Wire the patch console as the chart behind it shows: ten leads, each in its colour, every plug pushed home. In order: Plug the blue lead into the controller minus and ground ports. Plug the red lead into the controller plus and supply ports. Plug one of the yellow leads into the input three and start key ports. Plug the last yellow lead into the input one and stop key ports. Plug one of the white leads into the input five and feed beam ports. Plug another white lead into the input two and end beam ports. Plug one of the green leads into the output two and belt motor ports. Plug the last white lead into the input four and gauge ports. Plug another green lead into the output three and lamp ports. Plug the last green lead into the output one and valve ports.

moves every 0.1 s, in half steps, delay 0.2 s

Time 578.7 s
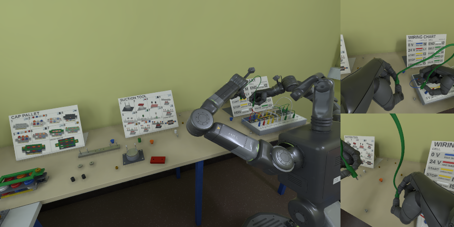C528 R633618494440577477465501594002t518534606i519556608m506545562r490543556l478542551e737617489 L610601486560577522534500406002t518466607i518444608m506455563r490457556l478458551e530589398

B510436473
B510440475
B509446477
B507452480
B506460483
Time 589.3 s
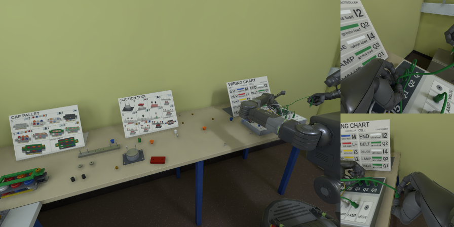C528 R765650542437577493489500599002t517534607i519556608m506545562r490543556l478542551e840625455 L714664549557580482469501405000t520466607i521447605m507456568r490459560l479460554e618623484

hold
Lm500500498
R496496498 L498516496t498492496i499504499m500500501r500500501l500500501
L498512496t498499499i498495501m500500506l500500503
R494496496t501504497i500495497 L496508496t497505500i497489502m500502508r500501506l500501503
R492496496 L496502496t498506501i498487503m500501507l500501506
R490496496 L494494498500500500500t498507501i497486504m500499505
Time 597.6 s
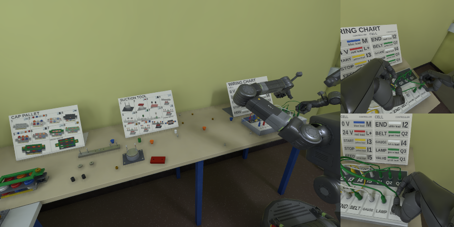C528 R738661531442581493489500599000t517536607i519554609m506543574r490540566l479539560e835630467 L701621520565576507512500401012t517472606i517434608m507456574r491460566l478461559e599589461

R500514498t501507496i502492495m500500497r500500497l500500498
R500516498t501510495i502489494l501500497
R500518498m500500497r500500497
R498522496m500500497r500500497l501501497
R498526496m500500497
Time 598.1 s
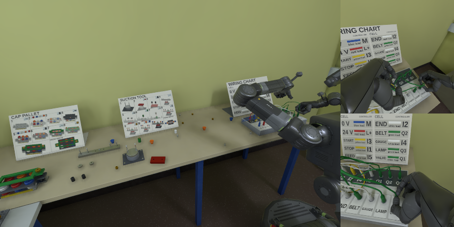C528 R738662532441581494489499599000t519535606i520554608m507543571r490540563l479539557e835631467 L701621520565576507512500401012t517472606i517434608m507456574r491460566l478461559e599589461

R498522496m500500497r500500497l500500498
R498524496m500500497r500501497l500500498
hold
Rm500500497r500501497l500501498
hold
hold
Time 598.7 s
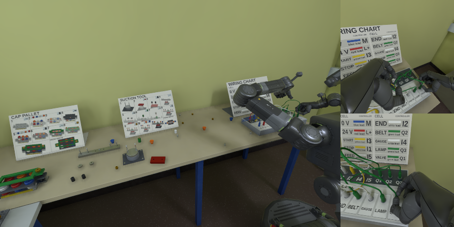C528 R738663532441581495489499599000t519535605i519553607m507543566r490541558l479540553e835631467 L701621519565576507512500401012t517472606i517434608m507456574r491460566l478461559e599589461

R498520496t499509496i501492496 L494494498
R498516496t499503499i500500498m500500502r500500503l500500502 L488490498
R498510496t498496502i499509500m500500507r500501505l501499506 L484486496
R500504496t498493502i498512501r500499507l500499505 L482484496500498500500
R500496498t497491503i498512502 L480484494
R500490496t497491503i499506501m500500502r500500502l500500502 L480482494502498500500
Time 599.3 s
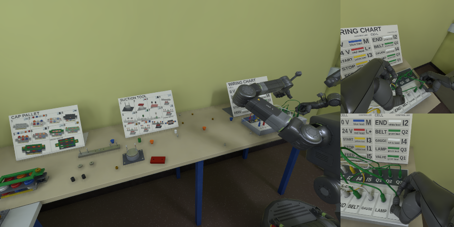C528 R738663531442581494489500599000t520536604i519555606m507543567r490541560l478540554e835631467 L699620519565576507512500401012t517472606i517434608m507456574r491460566l478461559e598589460

R506480498t499496500i500501500m499500503r500500502 L480482492502498500500
R518474496t500500499r500500502l501500502 L480482492
R528466490 L480484492
R536458480t500502500 L478484494500498500500
R544450468 L478484494
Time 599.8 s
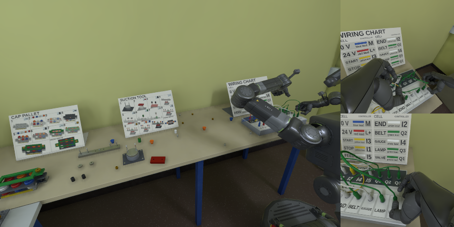C528 R740660531442581493489500599013t517527607i517566608m506543573r490540565l479539559e836630465 L694616518565576509513500401012t517472606i517434608m507456574r491460566l478461559e595589456

R550442460 L480484494500498500500
R558434456 L480484494
R562426456 L480484494500498500500e492496484
R554420458 L480484494e492496484
R532416462 L480484494e492496484
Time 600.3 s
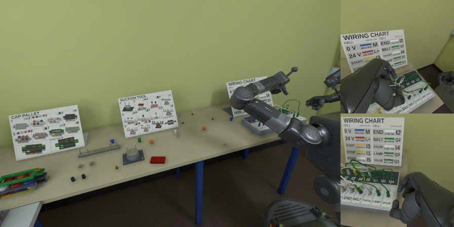C528 R754645522442581494489500599011t517529606i518566608m506543574r490540566l479539560e842620446 L689612517564576510515500401012t517472606i517434608m507456574r491460566l478461559e591589452

R480430476500496502500 L478484494500498500500e492496484
R428450491498496504500 L478484494e492502488
R396468501498494504500 L478484496500498500500e492502488
R392476505 L478486498
R390476505500496502500e443512628 L480484494
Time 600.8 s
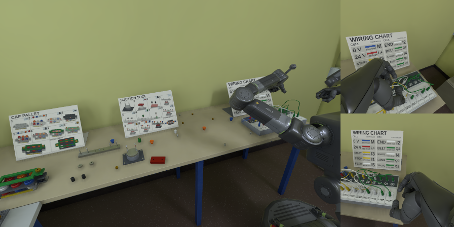C528 R753629515441580493488500599011t517529606i518566608m506543574r490540566l479539560e842621449 L684608516564576511517500401012t517472606i517434608m507456574r491460566l478461559e589588448

R390476503500496504500e429500621 L480484492500498500500
R392476503500496504500e423492609 L480482492
R392476503 L480482492
R392478503500498504500 L480484494500498500500
R394478505500496504500 L480484494
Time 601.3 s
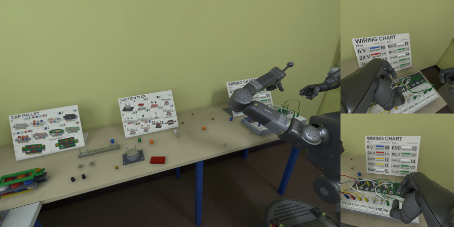C528 R725623518439579490484500599011t517529606i518566608m506543574r490540566l479539560e826623481 L679604516564576512518500402012t517472606i517434608m507456574r491460566l478461559e587589445

R412480503 L484486494
R432484500500498502500 L490488494
R464490498 L494492496500498502500
hold
hold
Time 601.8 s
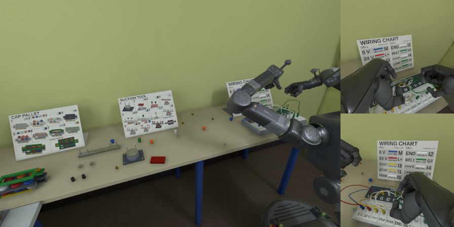C528 R700618519438577488481501598011t517529606i518566608m506543574r490540566l479539560e804619500 L674601515564576512519500402012t517472606i517434608m507456574r491460566l478461559e586589442

R502498498
hold
hold
R502500500
L502500500
hold
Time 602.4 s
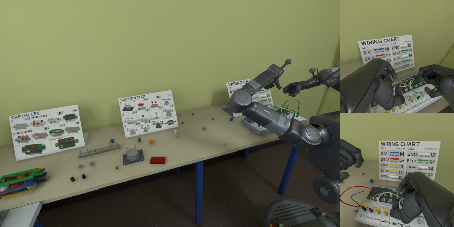C528 R698618519438577488481500598011t517529606i518566608m506543574r490540566l479539560e803619501 L674601515563577513520500402012t517472606i517434608m507456574r491460566l478461559e586589442

hold
hold
hold
hold
hold
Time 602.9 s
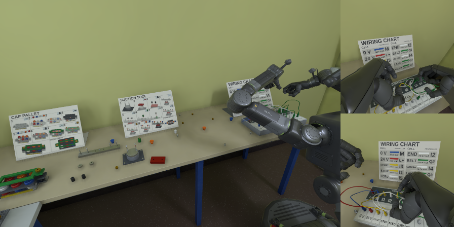C528 R698618519438577488481500598011t517529606i518566608m506543574r490540566l479539560e803619501 L674601515563577513520500402012t517472606i517434608m507456574r491460566l478461559e586589442

hold
hold
hold
hold
hold
